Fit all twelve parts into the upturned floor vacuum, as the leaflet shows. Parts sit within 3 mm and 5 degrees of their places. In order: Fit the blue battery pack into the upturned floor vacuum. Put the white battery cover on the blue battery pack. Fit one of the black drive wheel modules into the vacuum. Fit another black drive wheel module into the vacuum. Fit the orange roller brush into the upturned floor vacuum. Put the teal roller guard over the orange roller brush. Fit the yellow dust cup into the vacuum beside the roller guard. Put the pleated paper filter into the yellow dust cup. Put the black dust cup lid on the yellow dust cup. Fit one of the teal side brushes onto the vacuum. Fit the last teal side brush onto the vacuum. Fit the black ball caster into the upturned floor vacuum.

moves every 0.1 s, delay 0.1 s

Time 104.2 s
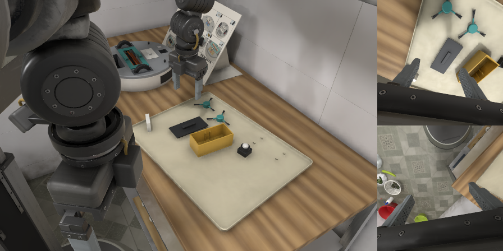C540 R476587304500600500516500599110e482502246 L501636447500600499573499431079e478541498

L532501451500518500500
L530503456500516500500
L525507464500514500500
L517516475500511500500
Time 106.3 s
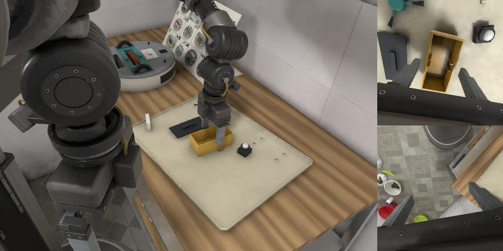C540 R476587304500600500516500599110e482501246 L519656421500600500544500410079e500555471

hold
hold
hold
L500499500500500500460
L500500500500500500460
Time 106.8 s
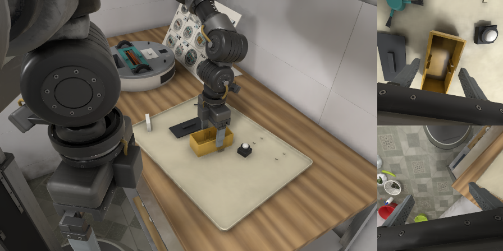C540 R476587304500600500516500599110e482501246 L519657421500600500544500410079e500556470

L500500500500500500460
L500500500500500500460
L500500500500500500490
L500500500500500500490
L500500500500500500490
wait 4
L500496500
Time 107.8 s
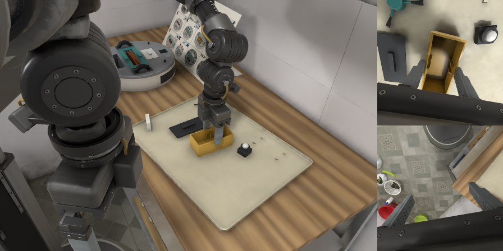C540 R476587304500600500516500599110e482501246 L519657421500600500544500410058e500556470

L500491500
L500482500
L499475500
L498465501
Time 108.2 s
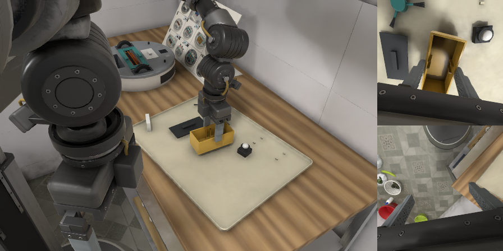C540 R476587304500600500516500599110e482501246 L519653421500600500544500410058e500555470

L497459503500499500500
L493461508500496500500e497475515
L487469514500494501500e494473518
L479478523500490501500
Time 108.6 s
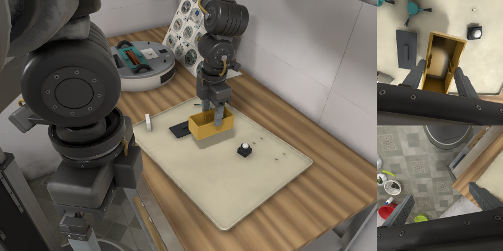C540 R476587304500600500516500599110e482502246 L517639423501600500547500412058e500547474

L473485530500487501500
L466492538500484500500
L462497543500483500500
L460499545500482500500e455492541
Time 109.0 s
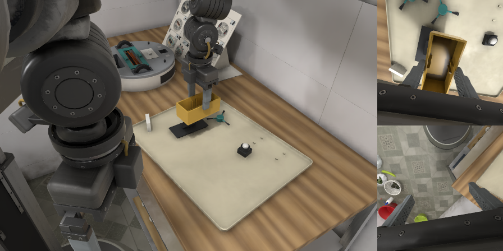C540 R476587304500600500516500599110e482502246 L506633435500600500562500421058e492541486

L460499544500481500500
L461498543500481500500
L461498543500481501500
L461498543500481501500
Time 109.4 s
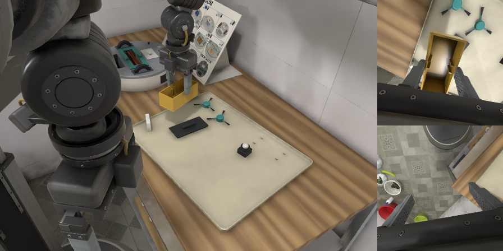C540 R476587304500600500516500599110e482501246 L491633452500600500579500439058e474538501

L460499544500481500500
L459499545500481500500
L458498545500481500500
L459497544500481500500
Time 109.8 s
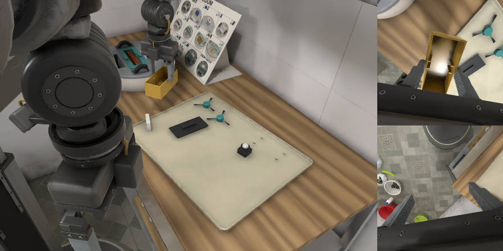C540 R476587304500600500516500599110e482501246 L476633469500600500592500461058e450533512

L460498543500481500500
L461498543500481500500
L461498543500481500500e440482499
L460499543500481500500
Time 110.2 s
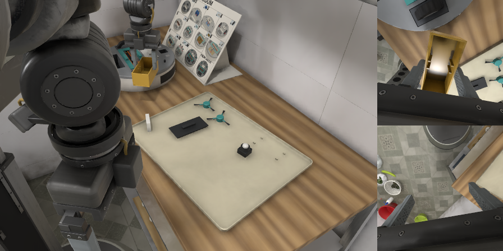C540 R476587304500600500516500599110e482501246 L461632485500600500599500485058e426525516

L460500544500481500500
L459499546501481500500e452484491
L458499547501481500500
L459498546500481500500
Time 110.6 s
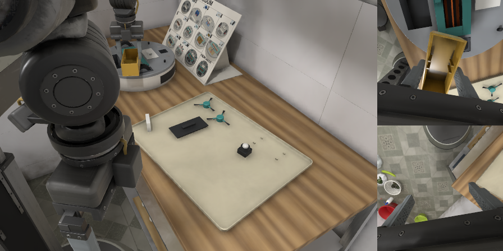C540 R476587304500600500516500599110e482502246 L446632503500600500599500510058e406519513

L460497543500482500500e466491489
L464497539500483500500
L467499535501485500500
L475503528501488500500
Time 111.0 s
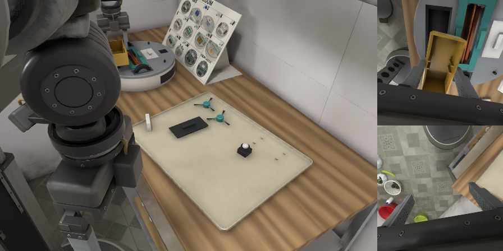C540 R476587304500600500516500599110e482501246 L431631519500600500594500533058e392515509

L481507522501491500500
L488513514500494500500
L493518508
L499517503
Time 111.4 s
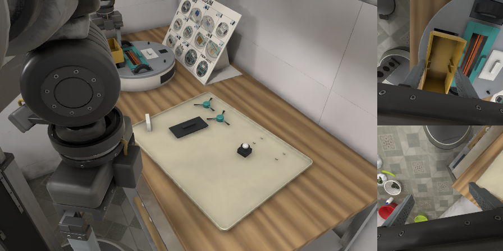C540 R476587304500600500516500599110e482501246 L424635527500600500590500544058e389516508

L501511502
L501505500
hold
hold
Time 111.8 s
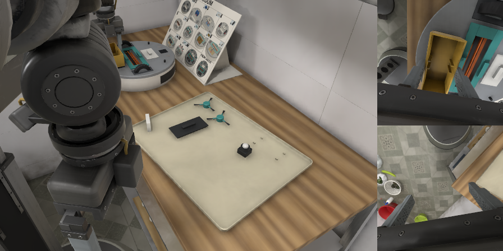C540 R476587304500600500516500599110e482501246 L424639527500600500590500544058e391519509

L500499500
hold
hold
L500500500500499501500
hold
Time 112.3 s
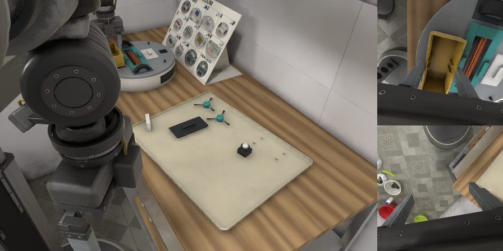C540 R476587304500600500516500599110e482501246 L424639527500600500590500544058e391520509

hold
L500501500
L501503499
L501504499
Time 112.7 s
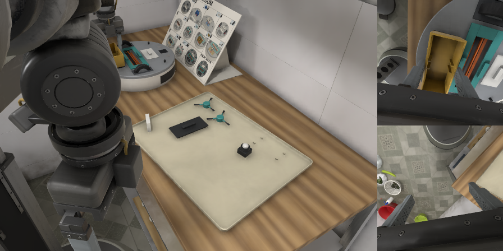C540 R476587304500600500516500599110e482501246 L424639527499600500589501545058e392520510

L501505499e499506500
L500505500
L500505500
L500503500
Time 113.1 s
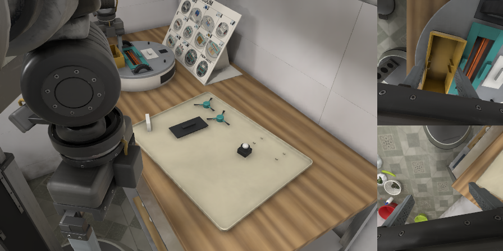C540 R476587304500600500516500599110e482502246 L424641527499600500590501545058e392522510

hold
hold
hold
L500503499
L500507499
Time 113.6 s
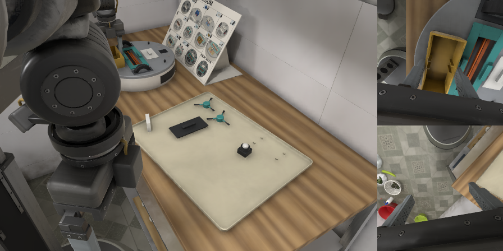C540 R476587304500600500516500599110e482502246 L424642527499600500589501545058e392522510

L500513499
L500515500
L500514500
L500510500
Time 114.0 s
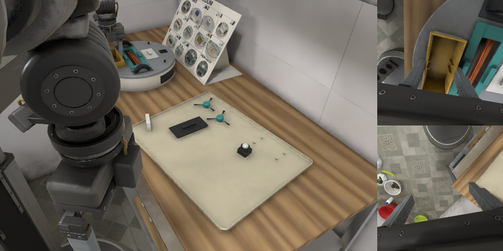C540 R476587304500600500516500599110e482502246 L424646527499600500590501544058e394525511

L500505499500501500500
hold
hold
hold
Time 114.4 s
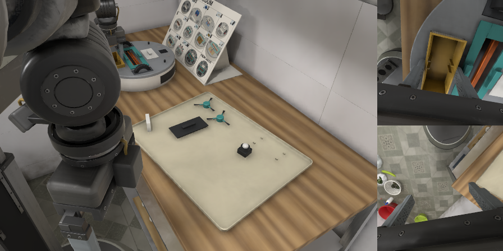C540 R476587304500600500516500599110e482502246 L424649527499600500590501544058e395527511

L499500500500500500515
L499500500500500500505
hold
hold
L502500501
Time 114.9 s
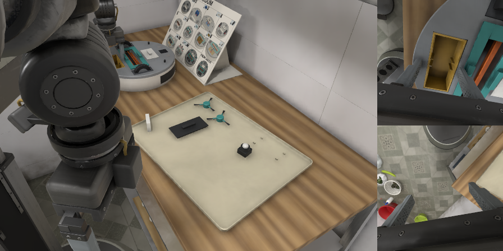C540 R476587304500600500516500599110e482502246 L424649527499600500590501544067e395527511

hold
hold
hold
hold
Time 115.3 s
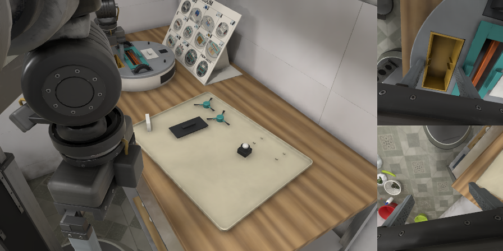C540 R476587304500600500516500599110e482502246 L424649527499600500590501544063e395527511

L500500500500500500460
L500500500500500500460
L500500500500500500460
L500499500500500500460
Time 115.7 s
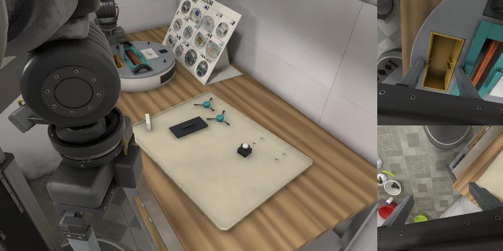C540 R476587304500600500516500599110e482502246 L424649527499600500590501544057e395527511

L500499500500500500465
hold
hold
hold
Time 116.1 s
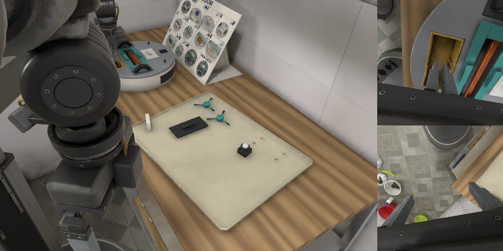C540 R476587304500600500516500599110e482502246 L424649527499600500590501544007e395527511

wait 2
L500504499
L500508499
L500515499
L500519500e504516501
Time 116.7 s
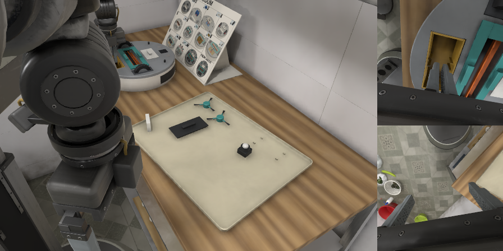C540 R476587304500600500516500599110e482502246 L424650527499600500590501544006e395528511

L500521500e498523498
L500520500e484533492
L499515499e481531490
L499512499e485526491
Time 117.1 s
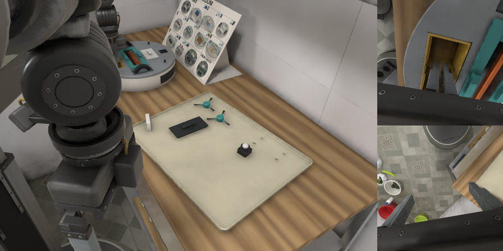C540 R476586304500600500516500599110e482501246 L424658527499600500590501544006e394536510

L500507500e491517494
L501507500e494515495
L501507499
L501508499e497512496
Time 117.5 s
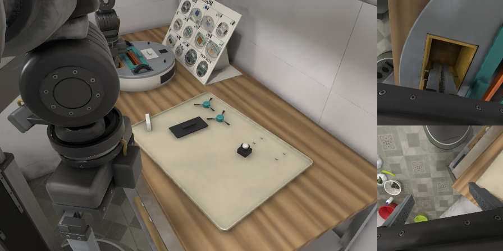C540 R476587304500600500516500599110e482502246 L424661527499600500590500544006e389544508

hold
hold
hold
L501505499e498506498
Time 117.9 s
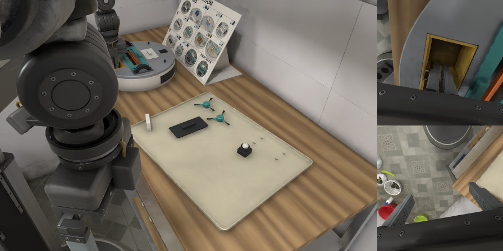C540 R476587304500600500516500599110e482502246 L424661527499600501590500544006e388546507

L501501499
L501491500e491501496
L501479500
L501465500
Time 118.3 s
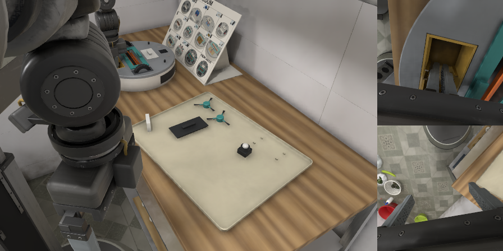C540 R476587304500600500516500599110e482502246 L424661527499600500590501544006e387547506

L500457498
L500457498e488472498
L500462497
L503471493e495478499
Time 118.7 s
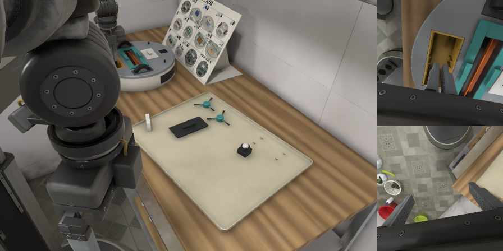C540 R476587304500600500516500599110e482501246 L425648527499600500590500544006e383537506

L507479487499501500500
L513489478500502500500
L517497470500503500500
L521500460500504500500
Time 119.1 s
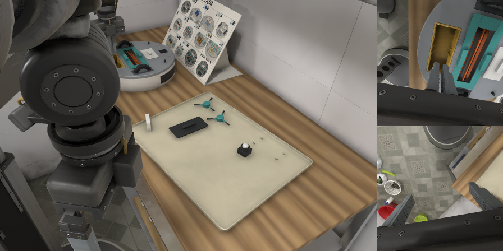C540 R476587304500600500516500599110e483501246 L427637522499600500590500543006e381531505

L522502454499504500500
L524503450499504500500
L525503448500505500500e523511509
L526502448500505500500
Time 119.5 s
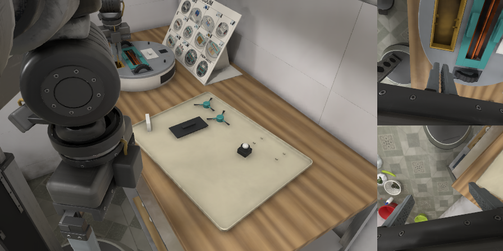C540 R476587304500600500516500599110e483501246 L435638506499600500592500538006e386532507

L528501446499505500500
L528501447499505500500
L528500448500505500500
L527500448500505499500e585493513
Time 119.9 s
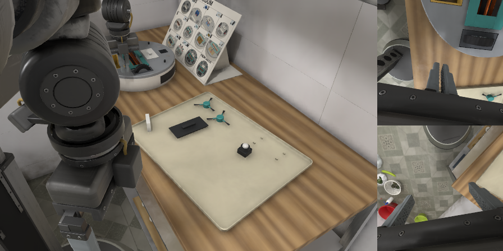C540 R476587304500600500516500599110e483501246 L445638486500600500595500532006e401536512

L526500449500504500500e600488506
L525502448499504500500e605495495
L529499450499504500500e601504484
L526502451499505500500e588517476
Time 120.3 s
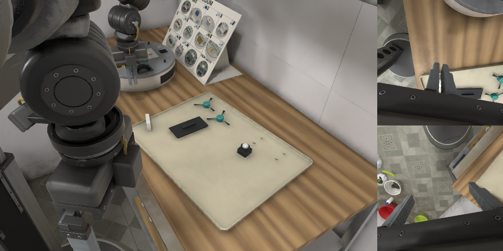C540 R476586304500600500516500599110e483501246 L455638466500600501596500527006e437533515

L523502455499504500500e570524473
L519505459499503500500e558524471
L515512466499503500500
L511516480
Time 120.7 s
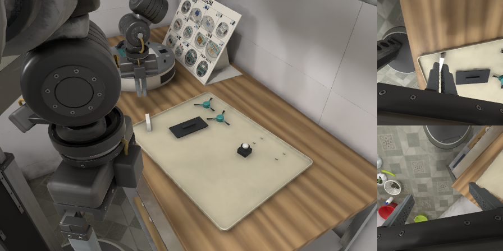C540 R476587304500600500516500599110e482502246 L464640449500600500598500522006e467541505

L507523489
L504525495500501500500
L501523499
L500518501
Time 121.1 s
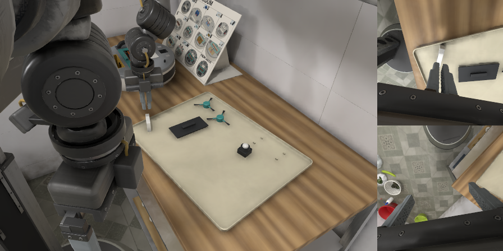C540 R476587304500600500516500599110e482501246 L467647443500600500598500520006e475547499

L500511500
L500505500
hold
hold
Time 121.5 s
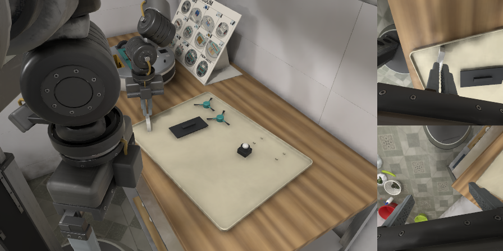C540 R476587304500600500516500599110e482501246 L467653443500600500598500519006e474550498

hold
L500502499500500500526
L500505499
L499507500
L499508501
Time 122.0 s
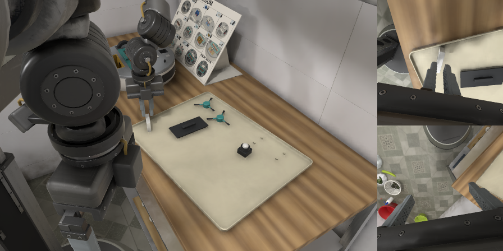C540 R476587304500600500516500599110e482501246 L467653443500600500598500519021e475551498

L499509501
L500509500
L500509500
L500509500
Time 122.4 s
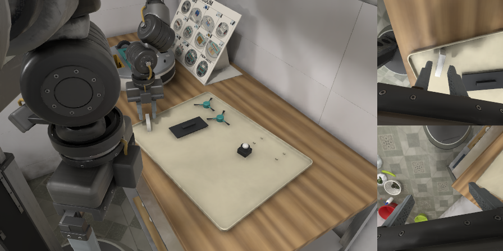C540 R476587304500600500516500599110e482501246 L467657444500600500598500519032e474552497

L500509500
L500508500
L500507500
L499506500
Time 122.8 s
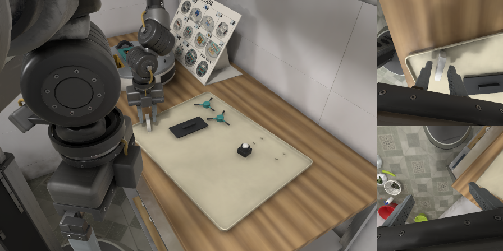C540 R476587304500600500516500599110e482501246 L467660444500600500598500519032e474554497

L499504499
hold
hold
hold
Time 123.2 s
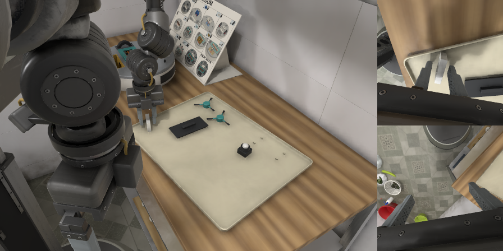C540 R476587304500600500516500599110e482501246 L467662444500600500598500519032e474555496

L500500500500500499468
hold
hold
hold
hold
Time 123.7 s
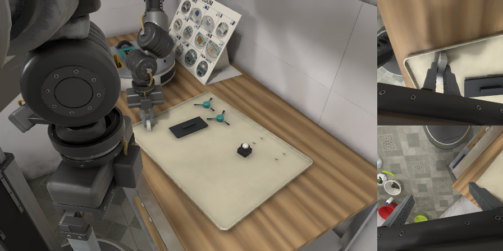C540 R476587304500600500516500599110e482501246 L467662444501600500598499519011e474555497

hold
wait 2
L500496500
L500491500
L500483500
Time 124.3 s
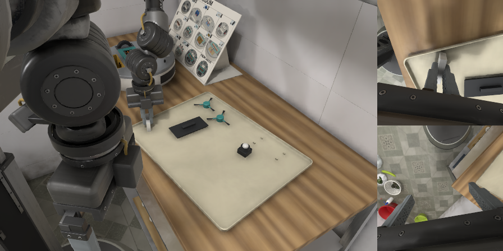C540 R476587304500600500516500599110e482501246 L467661444501600500598499520011e474555497

L500476500
L500466500e505481503
L498461501
L496462506501503501500
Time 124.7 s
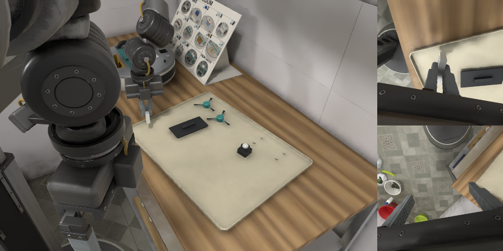C540 R476587304500600500516500599110e482502246 L467651443501600499598499519011e473550498

L493468513501506501500
L489478521500509501500
L486487528500512500500
L482493535500515500500
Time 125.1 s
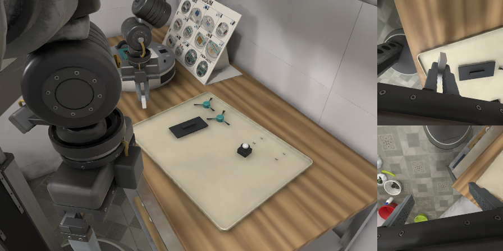C540 R476587304500600500516500599110e482502246 L464640449500600500599500511011e468542504

L480496540500518500500
L477498544500520500500
L476499545500521499500
L476500545500521499500
